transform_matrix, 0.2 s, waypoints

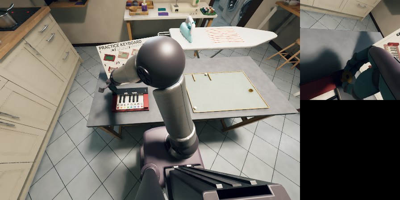R 441 369 79, -2 0 -100, 72 69 -2, 19, tips 13 28 124, 23 63 125, 5 62 124, -10 43 56, -22 42 51. Base. Head -4 60. Camera 8 148 666, 50 -4 -87, -8 -100 0
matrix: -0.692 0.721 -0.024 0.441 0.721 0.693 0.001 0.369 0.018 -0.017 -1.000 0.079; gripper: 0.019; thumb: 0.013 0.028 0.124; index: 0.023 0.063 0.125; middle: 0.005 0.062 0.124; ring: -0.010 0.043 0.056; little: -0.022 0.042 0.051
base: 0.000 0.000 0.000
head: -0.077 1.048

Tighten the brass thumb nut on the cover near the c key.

matrix: -0.436 0.900 -0.015 0.439 0.900 0.436 0.006 0.372 0.012 -0.011 -1.000 0.079; gripper: 0.004; thumb: 0.020 0.047 0.119; index: 0.023 0.059 0.123; middle: 0.005 0.058 0.123; ring: -0.011 0.042 0.056; little: -0.022 0.042 0.050
